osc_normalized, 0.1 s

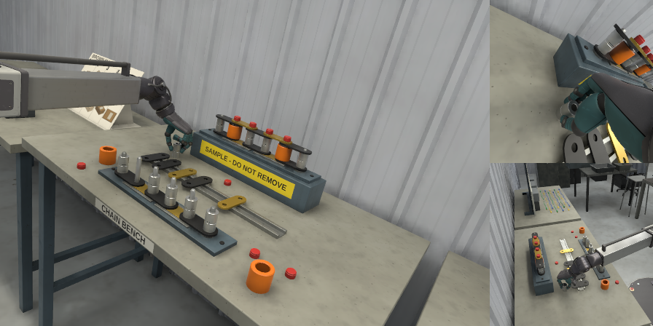R 917 204 883, 0 0 -100, 84 -54 0, 21, tips 15 25 122, 25 61 123, 6 62 123, -8 29 71, -16 30 62. Base. Camera 178 -720 1311, 73 59 -35, 68 -71 21

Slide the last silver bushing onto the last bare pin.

[-0.026, -0.019, 0.062, -0.001, 0.000, 0.021, 0.87, 0.000, 0.000, 0.000, 0.000, 0.000, 0.000, 0.000, 0.000, 0.000, 0.000, -0.002, -0.006, 0.000, 0.000, -0.009, 0.000, 0.000, 0.000]
